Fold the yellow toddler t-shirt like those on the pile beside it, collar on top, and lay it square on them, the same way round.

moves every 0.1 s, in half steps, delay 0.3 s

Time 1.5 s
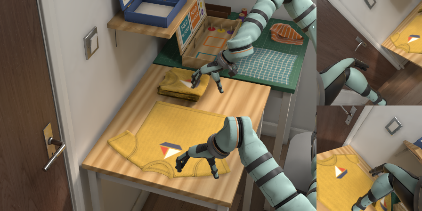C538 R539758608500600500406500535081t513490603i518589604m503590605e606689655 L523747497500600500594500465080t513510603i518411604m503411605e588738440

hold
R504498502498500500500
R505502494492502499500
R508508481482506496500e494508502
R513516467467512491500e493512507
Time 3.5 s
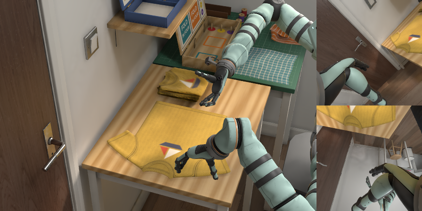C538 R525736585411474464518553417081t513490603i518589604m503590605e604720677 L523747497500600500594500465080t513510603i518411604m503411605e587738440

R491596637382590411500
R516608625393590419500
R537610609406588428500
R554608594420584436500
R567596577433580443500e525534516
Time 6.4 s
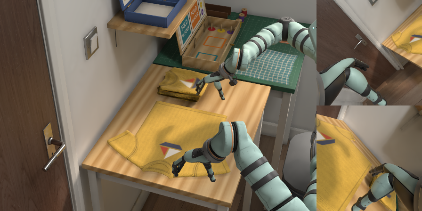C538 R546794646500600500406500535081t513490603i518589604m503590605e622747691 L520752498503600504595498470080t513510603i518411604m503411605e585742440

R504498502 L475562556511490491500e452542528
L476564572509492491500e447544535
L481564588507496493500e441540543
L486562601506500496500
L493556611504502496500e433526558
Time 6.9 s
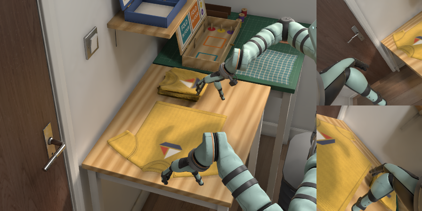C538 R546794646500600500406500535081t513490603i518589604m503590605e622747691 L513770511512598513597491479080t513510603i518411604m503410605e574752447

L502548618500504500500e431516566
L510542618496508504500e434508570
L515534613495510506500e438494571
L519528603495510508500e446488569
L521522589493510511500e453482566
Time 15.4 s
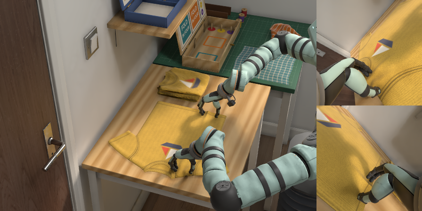C538 R546816645500600500406500535039t512512605i518564605m503563605e622761689 L517816569500600500594500465037t513487605i518436605m504437605e543761486

Rt500505500i500495500m500495500 Lt500495500i500506500m500505500
Rt500505500i500495500m500495500 Lt500495500i500506500m500505500
Rt500506500i500495500m500495500 Lt500495500i500506500m500505500
Rt500506500i500495500m500495500 Lt500494500i500506500m500505500
Rt500506500i500495500m500495500 Lt500494500i500507500m500505500
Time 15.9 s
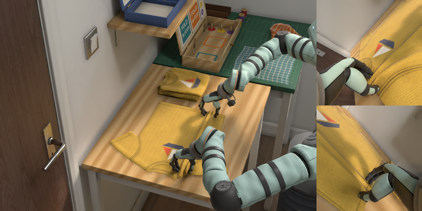C538 R546816645500600500406500535029t512516605i518558605m503556605e622761689 L517816569500600500594500465026t513482605i518443606m504444605e543761486

Rt501507500i500495500m500495500 Lt500494500i500507500m500505500
Rt501507500i500495500m500495500 L502500500t500494500i500507500m500505500
Rt500507499i500494500m500495500 Lt500494499i500508499m500505500
Rt500508499i500494500m500495500 L500502500t500493500i500508499m500505500
Rt500508499i500494500m500495500 Lt500493499i500508498m500505500
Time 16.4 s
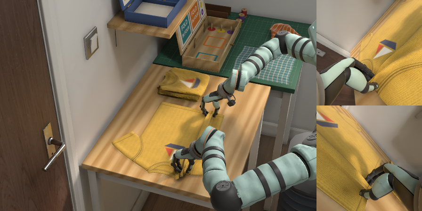C538 R546816645500600500406500535016t512522605i518551606m503549605e622761689 L517816569500600500594500465011t513475605i518451606m504451605e543761486

Ri500494499m500495500 L502502498t499495499m500506499
Rt500506500i500493498m500495500 Lt499498499i500504499m500506500
Rt500506500m500494500 Li499502499m500506499
Rt501516495i498489496m500495497 Lt501481494i498512495m500505497
Rt504531486i496480490m501489494 Lt503466485i497520490m501508494
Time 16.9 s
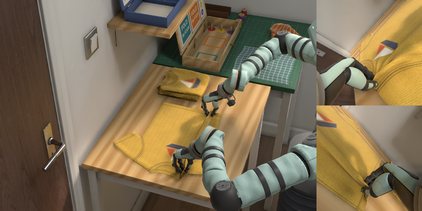C538 R546816645500600500406500535003t513528605i518544606m503543606e622761689 L517816569500600500594500465003t513473606i518457606m504456606e543761486

Rt506541475i495472483m502485490 Lt505457475i497526484m501512491
R502502500
hold
L502502500t505458475
Rt506540475
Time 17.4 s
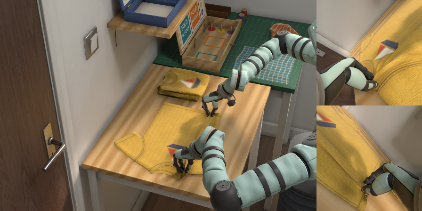C538 R546816645500600500406500535000t512530605i518541605m503541605e622761689 L517816569500600500594500465001t513472605i518459605m505459605e543761486

Rm502485491 Li496527483
hold
R502504502 L502504500
hold
R502502500
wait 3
R502504502 L502502500
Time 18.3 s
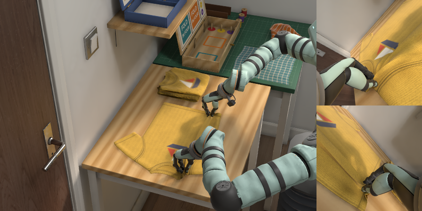C538 R546816645500600500406500535000t512530605i518541605m503541606e622761689 L517816569500600500594500465001t514472605i518458605m504459605e543761486

hold
hold
R502502500
L502504500
hold
hold
L502502500
R502504502
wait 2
R502494500 L502492500
R504482500500500498500 L504482498
R504470500 L506470498498500500500
R506462498500500498500i495473483 L506462498498500498500
R508458497 L508458497
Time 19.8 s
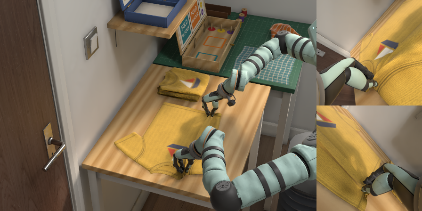C538 R546814645501600500406501535000t512530605i518541605m503541606e622760689 L517814569500600500594500465001t514472605i518458605m504459605e543760486

R506456498500500498500t506540476 L506456498500500498500
R506456498498500498500 L506456498
R506456498498500498500 L506454498498500498500
R506454500500500496500 L506454498498500496500
R506456498 L506456498
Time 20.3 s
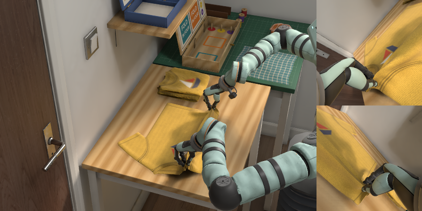C538 R547805645502600500406502535000t512530605i519541605m503541606e622753690 L518805568502600499594498465001t514472605i518458605m504459605e542754485

R504458498500500498500 L506460498500500498500
R504462500 L506462498
R506466500498500498500 L506466500500500498500
R504472498 L506474500
R504484498 L504484498
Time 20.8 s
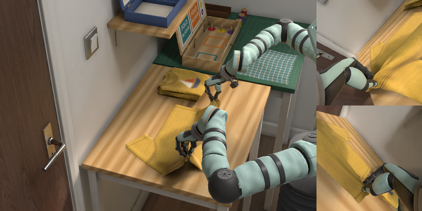C538 R548794645504600499406504535000t512530605i519541605m503541606e621746691 L520794568504600498594496465001t514472605i518458605m504459605e541747485

L502492498
hold
hold
L502498500
hold
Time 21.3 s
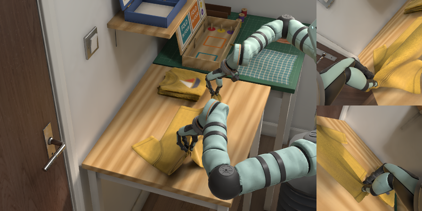C538 R549790644505600498406505535000t512530605i519541605m503541606e622744691 L520789568504600498594495465001t514472605i518458605m504459605e541744485

hold
R502496500
R506488498500500498500 L508488497498500498500
R512480495 L514480495
R517474493500500496500 L517474493500500496500
R519470492 L519470492500500496500
R521466492498500496500 L519466492498500496500
R523466492498500494500 L521466492498500496500
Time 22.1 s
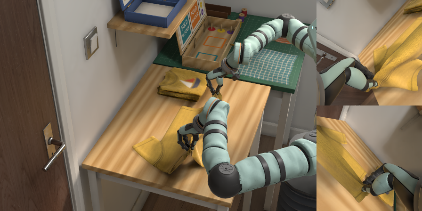C538 R550787644506600498407506535000t512530605i519541605m503541606e622742691 L522787567506600497593494465001t514472605i518458605m504459605e541742484

R523464492 L523464492498500494500
R523462490498500496500 L525462490498500494500
R525458490498500494500 L525458490498500494500
R527456490500500494500 L527456490500500494500
R527456490498500494500 L527456490498500494500t505458475
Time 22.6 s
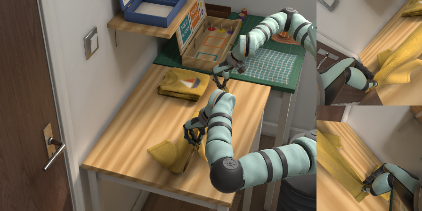C538 R556778642510599496407510535000t512530605i518541605m503540606e624735692 L528778565510599496593489465001t514472605i518458605m504459605e542734483

R527456490498500494500m502485491 L527456490498500494500
R529456490497500492500 L529456490498500494500
R529454490497500492500 L529456490498500494500
R529454488498500494500 L529454490497500492500
R529454488498500494500t506541475 L529454490497500492500
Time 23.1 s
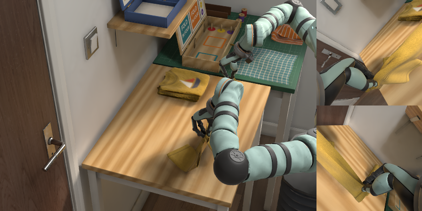C538 R563767639515599495408516535000t512530605i518541605m503540606e626726691 L535767562515599494592484465001t514472605i518458605m504459605e544725482

R529454490500500494500 L529456490498500494500
R527456490500500494500 L527456490498500494500
R527458490498500494500 L527456490498500494500
R527458490498500494500m502485490 L527458490498500494500
R527458490498500494500 L527458490498500494500
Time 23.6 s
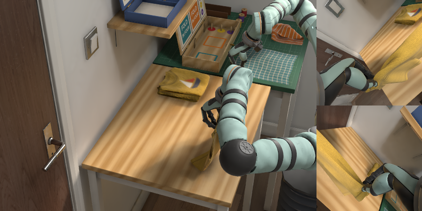C538 R571755636520598493409521535000t512530605i518541605m503540606e630717690 L543755559520598492591479466000t514472605i518458605m504459605e548716480

R525460490498500494500 L525460490498500494500
R523462492498500494500 L523462490498500494500
R521464492498500494500 L521464492498500494500
R521468492500500496500 L519468492
R519470492500500496500 L519470492500500496500
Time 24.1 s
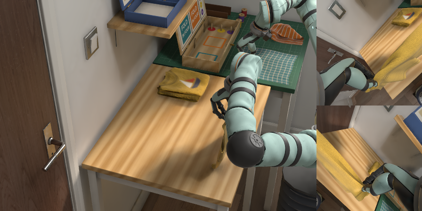C538 R578745634525596491410527534000t512530605i518541605m503540606e633710689 L550745557525596490590473466000t514472605i518459605m504459605e551709479

R517472493500500496500 L517474493500500496500
R516478495498500496500 L516478495498500496500
R510486497 L510486497
hold
hold
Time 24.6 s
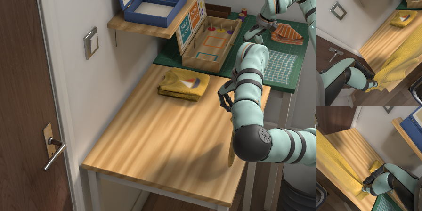C538 R583737632529595490411531534000t512530605i518541605m503540606e635706687 L555737555529595489589469467000t513472605i518459605m504459605e554704479

hold
L502496498
hold
hold
hold
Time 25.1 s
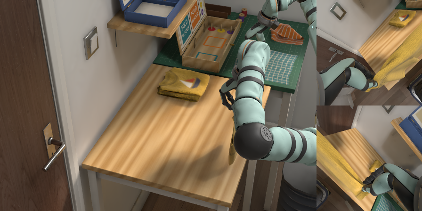C538 R584736632529595489411531534000t512530605i518541605m503540606e635705687 L555736555529595488589469467000t513472605i518459605m504459605e554704479

Ri495473483
hold
hold
hold
hold
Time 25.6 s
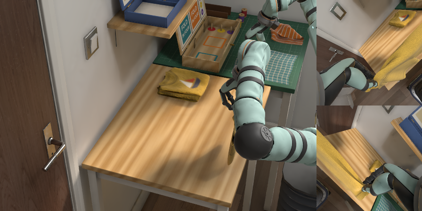C538 R584736632529595489411531534000t512530605i518541605m503540606e635705687 L555736555529595489589469467000t513472605i518459605m504459605e554704479

hold
hold
hold
R494504502 L494506502
R486514505 L486514505
R481518508 L480518506
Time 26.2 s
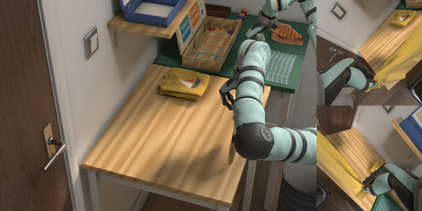C538 R584736632529595489411531534000t512530605i518541605m503540606e635705687 L555736555529595489589469467000t513472605i518459605m504459605e554704479

R477520508 L477520508
R475524508 L475522508
R475526510 L475526508
R473526512 L473528510e479532510
R471528512 L471528510
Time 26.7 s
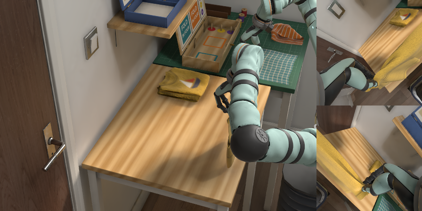C538 R578741633530595489411532533000t512530605i518541605m503540606e632709688 L550741557529595488589468467000t513472605i518459605m504459605e551708481

R469532513 L467530511
R467532513e476534504 L467532513
R467532513 L467532513
R465534513 L467534511502500502500
R465534513 L465534511
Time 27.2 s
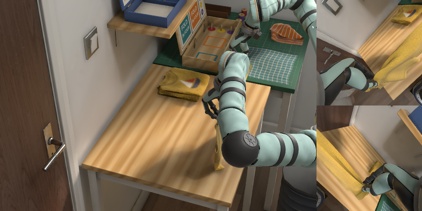C538 R570750637530595489411532533000t512530605i518541605m503540606e627716689 L541750560530595488589468467000t513472605i518459605m504459605e546715484

R467532513502498502500 L465532511
R467532513 L467532513
R467532513500500502500 L467532513
R469530513 L469532511
R471530510 L471530510
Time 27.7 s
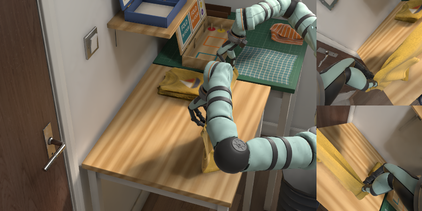C538 R559760641530595490411531533000t512530605i518541605m503540606e621723689 L531760563529595489589469467000t513472605i518459605m504459605e543723487

R471528510 L471528510
R473526510 L473524508
R477522510 L475522508
R479522508 L477522508
R481518508 L481518508
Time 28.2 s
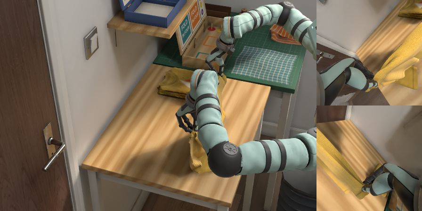C538 R550769644529595490411531533000t512530605i518541605m503540606e616730688 L521769567529595489589469467000t513472605i518459605m504459605e540730490

R485514507 L486514505
R492506503 L492508501
R500500500
hold
L504496500
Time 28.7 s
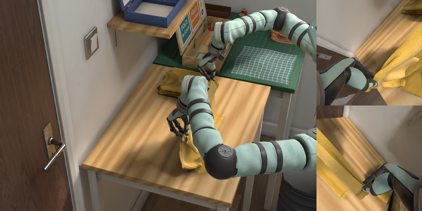C538 R544775647529595489411531533000t512530605i518541605m503540606e614734687 L515775569529595489589469467000t513472605i518459605m504459605e539734492

hold
hold
hold
hold
hold
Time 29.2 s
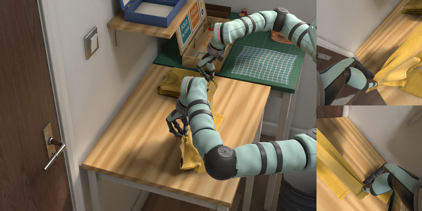C538 R544775647529595490411531533000t512530605i518541605m503540606e614734687 L515775569529595489589469467000t513472605i518459605m504459605e539734493

hold
hold
hold
R492496503 L492496503
R484498505 L484496505
R479500508500500502500 L479498508500498502500
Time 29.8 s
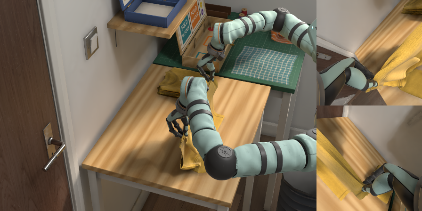C538 R544775647529595490411531533000t512530605i518541605m503540606e614734687 L515775569529595489589469467000t513472605i518459605m504459605e539734493

R477500510 L475500508
R475500510e483518489 L475500510502500502500
R475500508502500502500 L475502510e496520518
R473502510502500504500 L473504508
R471504510 L471506508500500504500
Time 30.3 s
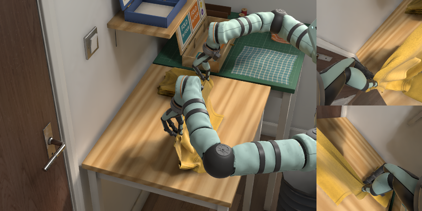C538 R539775649528595489411530533000t512530605i518541605m503540606e610736685 L510775571528595490590470467000t513472605i518459605m504459605e538736496

R471506510 L471506510
R473508510500500504500 L471506510
R473508510 L473508510502500504500
R473510510502500504500 L473510510
R475516510 L473516510
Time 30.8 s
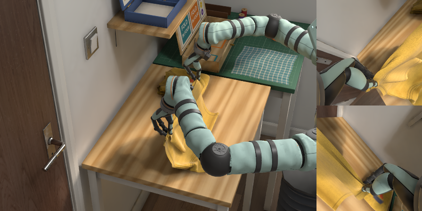C538 R530777652527596490410529533000t512530605i518541605m503540606e606739681 L501777574527596490590471467000t513472605i518459605m504459605e537739502

R475522510500500504500 L475520508500500504500
R475526510 L475526508
R475528510502500504500 L475530508500500504500
R477532508502500504500 L477532510502500504500
R479534508 L477532508
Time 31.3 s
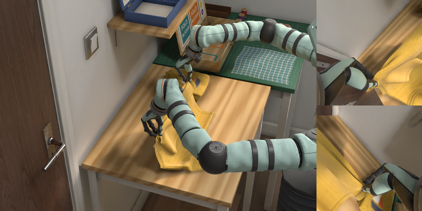C538 R522783655525596490410527533000t512530605i518541605m503540606e602744678 L493783577525596491590474467000t513472605i518459605m504459604e536743507

R479534508502500504500 L478534506500500504500
R479532508 L479534508500500504500
R479532508500500504500 L481532508502500504500
R481532508500500504500 L481530508502500504500
R483528507502500504500 L482528505500500504500
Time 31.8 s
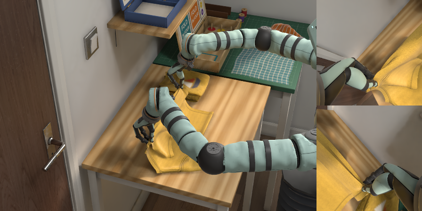C538 R515793658523597492409524534000t512530605i518541605m503540606e598749674 L486793580523597492591476466000t513472605i518458605m504459604e536749513

R483526507502500504500 L484528505500500504500
R484526505502500504500 L484526505502500504500i496527483
R486526505502500504500 L484524505502500504500
R488524505500500504500 L486524505500500504500
R488522505500500504500 L488524503500498504500
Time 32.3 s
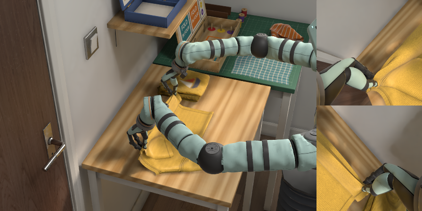C538 R508802660521598493408522534000t512530605i518541605m503540606e595754669 L480802582521598493591478466000t513472605i518458605m504459604e537754518

R490520503502500504500 L492522505502500504500
R492518503502500504500 L492518503502500504500
R492516503 L492516503
R494514502500500504500 L494514500500500504500
L498506500
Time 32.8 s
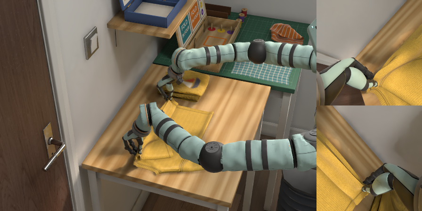C538 R504809662518598494408519534000t512531605i518541605m503540606e592757665 L475809584518598494592481466000t513472605i518458605m504459604e538757522

hold
R504496500
hold
hold
hold
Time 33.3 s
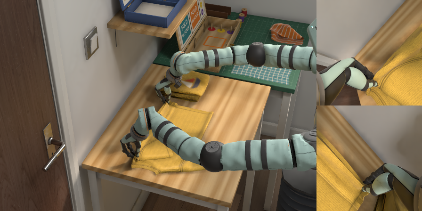C538 R503812662516599494408517534000t512531605i518541605m503540606e592758664 L474812585516599494592483466000t513472605i518458605m504459604e539758524

R504496498
hold
R506496498
hold
hold
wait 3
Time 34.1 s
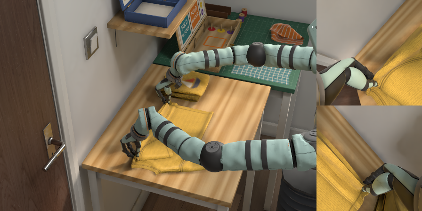C538 R503812662516599494408517534000t512531605i518541605m503540606e592758664 L474812585516599494592483466000t513472605i518458605m504459604e539758524

R502498500 L502500500
R500502500 L500504500
R498506500502502500500 L500504500
R500504500 L500504498
R502500500
hold
L504496500
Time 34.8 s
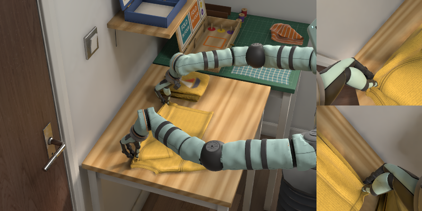C538 R502814662516598494408517535000t512531605i518541605m503540606e591759662 L473814585516599494592483466000t513472605i518458605m504459604e539759525

hold
hold
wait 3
L506494498
hold
hold
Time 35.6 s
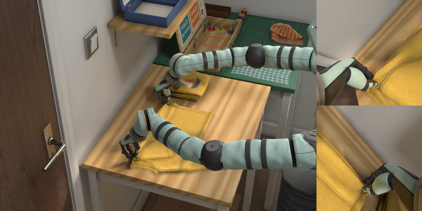C538 R502814662516599494408517535000t512530605i518541605m503540606e591759662 L473814585516599494592483466000t513472605i518458605m504459604e539759526

hold
Rt506536479i496476486m501488492 Lt505462479i497523486m500509494
Rt503518492i499495497m500502498 Lt502480492i499506496m500497499
Rt501494499i500514501m500517500 Lt500504498i500486500m499487500
R502496500t500484500i500521501m500521501 Lt499514499i500480500m499483500
Rt500481500i499522499m500518499 Lt499518500i499479499m499482500
Rt500486500m500512499 Lt499514501i500486500m499486501
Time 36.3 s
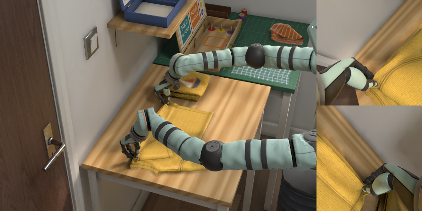C538 R502814662516599494408517535000t512531605i519543606m503543606e591759662 L473814585516599494592483466002t513471605i518456606m505456605e539759525

Rt500495500i499505499m500505499 Lt500505501i500495500m499493501
Rm500501500 Lm500498500
Ri500498500 Lt500499500i500502500
Lm500501500
L502496498
